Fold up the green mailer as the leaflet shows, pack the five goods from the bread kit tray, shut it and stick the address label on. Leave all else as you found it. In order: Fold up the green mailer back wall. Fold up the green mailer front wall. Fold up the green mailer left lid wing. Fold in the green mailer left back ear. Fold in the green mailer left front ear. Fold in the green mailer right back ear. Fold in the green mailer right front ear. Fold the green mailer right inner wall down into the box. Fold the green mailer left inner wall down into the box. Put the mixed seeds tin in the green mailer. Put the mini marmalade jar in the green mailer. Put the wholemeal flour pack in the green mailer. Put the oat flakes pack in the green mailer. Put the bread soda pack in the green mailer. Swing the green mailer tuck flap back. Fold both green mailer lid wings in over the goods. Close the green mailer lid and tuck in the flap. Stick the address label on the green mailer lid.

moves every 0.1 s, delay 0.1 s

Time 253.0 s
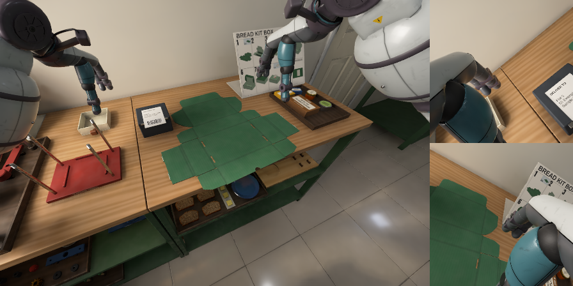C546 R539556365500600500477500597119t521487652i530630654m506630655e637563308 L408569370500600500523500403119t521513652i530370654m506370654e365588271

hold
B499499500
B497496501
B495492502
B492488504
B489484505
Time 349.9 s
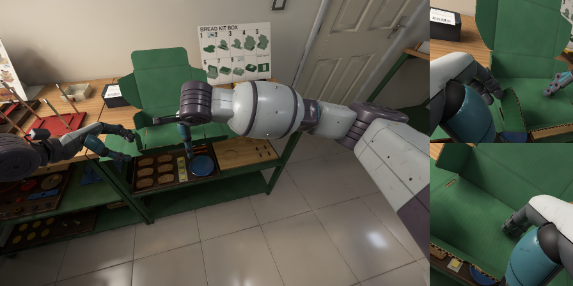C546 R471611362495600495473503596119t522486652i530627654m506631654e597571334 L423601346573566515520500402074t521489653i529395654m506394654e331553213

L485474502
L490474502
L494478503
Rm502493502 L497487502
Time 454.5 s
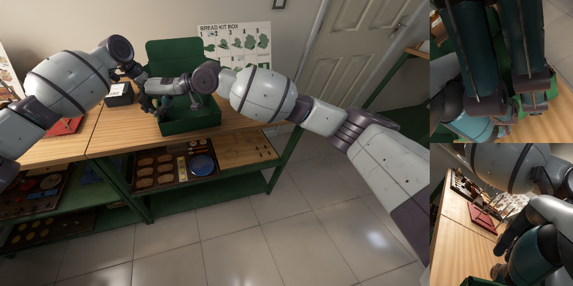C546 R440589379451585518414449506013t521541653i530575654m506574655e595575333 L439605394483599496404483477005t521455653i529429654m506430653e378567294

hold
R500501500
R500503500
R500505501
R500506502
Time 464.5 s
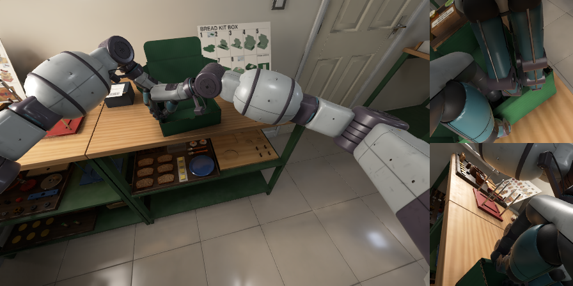C546 R446595378460590519410457510000t520555651i531563654m506562654e598574332 L439605394483599496404483477005t521455653i529429654m506431652e378567295

Li500510496
Lt502476491i500515494m500506498
R498507501 Lt502477491
R498504501 L499503502t501490497i500506498m500503499
R499499501e500495502 L499502502t500501500i500499500m500499500
R503492502498502499500 L499500502
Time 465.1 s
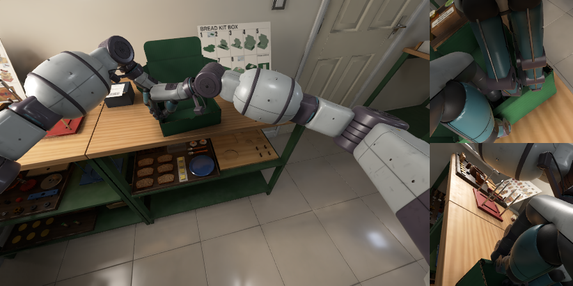C546 R446594378460590519410458510000t520554652i530563655m505562654e598574332 L439605394483599496404483477005t521455653i529429654m506431653e378567295

R509486504497504498500t501500500i500499499m500501499 L499499501
R518481505495507498500t501499500i500501499m500502499 L500496500
R527480505493511497500i500501500m500502500 L501494499t499500500i500499500m500499500
R534479505492513496500t501495501i500505500m500505501 L501487499t499503500i500496500m500496500
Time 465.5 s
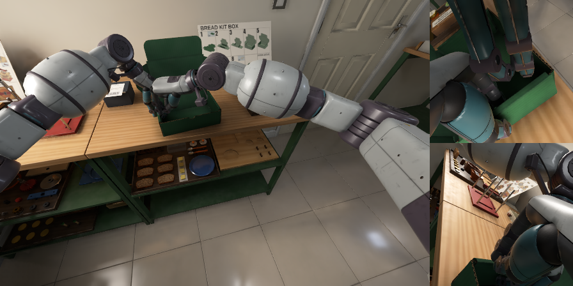C546 R453588379464592516410461521000t520553652i530564654m505564654e602569332 L439604394483599496404483477008t521457653i529427654m506430653e378566295

R537479505492514495500t501496501i500503500m500503501 L501479499t500502500i500498500m500497500e498487502
R541484505493514495500t501494501i500505500m500506500 L500471499t500504499i500496500m500495500
R546487505494514496500t500498500i500502500m500501500e531482488 L500467499t501501500i500499500m500498501
R552491504495513496500t500495500i500504500m500504500 L497467496500499499500t501504500i500496500m500494501
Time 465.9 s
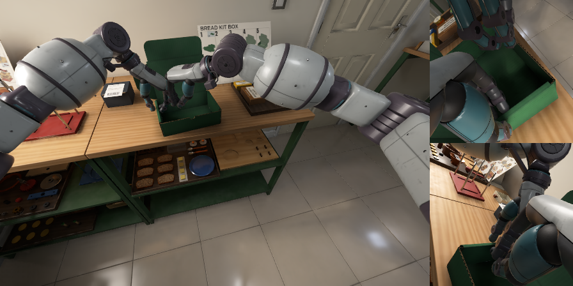C546 R467582381472595513414469540000t521548653i530568654m505568654e609564330 L439595394483599496404483477015t521460653i530424654m506426653e378562295

R556493503496513496500t500499500i500501500m500501500 L493469490501497498500t500502500i500498500m500497501
R557493502496513497500t500495500i500504500m500504500 L484473481501495497500t500505500i500495500m500494501
R557494502496514497500t500499500i500501500m500501500e538486474 L477478472502493495500t500501500i500498500m500498500e468498470
R557495504496514496500t500496500i500504500m500505500 L471481467502491494500t500504500i500496500m500495500
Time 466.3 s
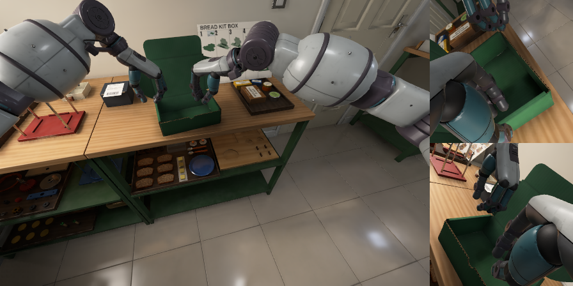C546 R492578382478597512423475559008t521544653i530572654m505572654e628557318 L434582387487599497405487471024t521464653i530419654m506420654e369558289

R558495505497514496500t500499500i500501500m500501500 L470481463502490493500t500501500i500498500m500498500
R559497506497514496500t500496500i500505500m500504500 L471484462501490493500t500505500i500495500m500495500
R558497506496514496500t500499500i500501500m500501500e530485472 L471485462501490493500t500505500i500495500m500496500
R555496505496513497500t500496500i500504500m500504500 L471487463502489494500i500496500
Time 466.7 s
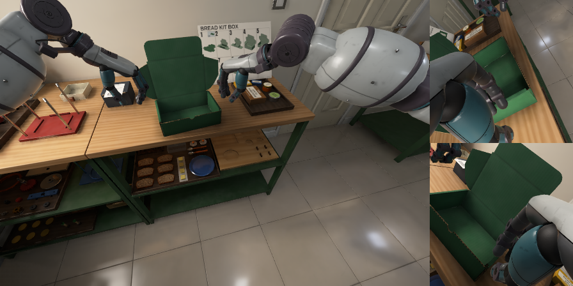C546 R516577384485598512435481574014t521541653i530575654m505575654e641552307 L423576373497600499409497458033t521468653i530415654m506415654e354560272

R553494504496513497500t500499500i500501500m500501500 L469489463502487495500
R554494504497513496500t500495500i500504500m500504500 L468492464502486495500
R557493505497514496500t500499500i500501500m500501500 L467494466503485496500e471494443
R558495506496514496500t500496500i500504500m500504500 L466495466503484496500
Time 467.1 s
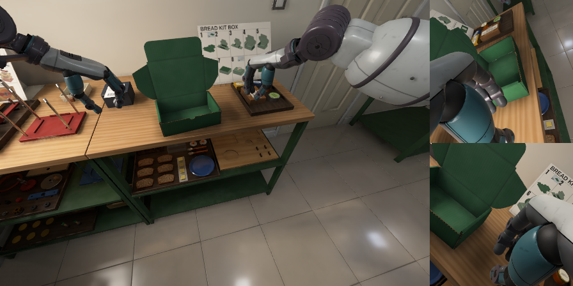C546 R538575386491599510449487585020t521538653i530578654m505578654e651548296 L411572359502600504419504441036t521470653i530413654m506414654e342560250

R556496507496514497500t501499500i500501500m500501500 L466494464503484496500
R554495506497513496500t501495500i500504500m500504500e515487478 L465492462503484496500
R554494505497513496500t500499500i500501500m500501500 L465492460503484497500e482480430
R550493503497512497500t500496500i500504500m500504500 L466492460502484497500
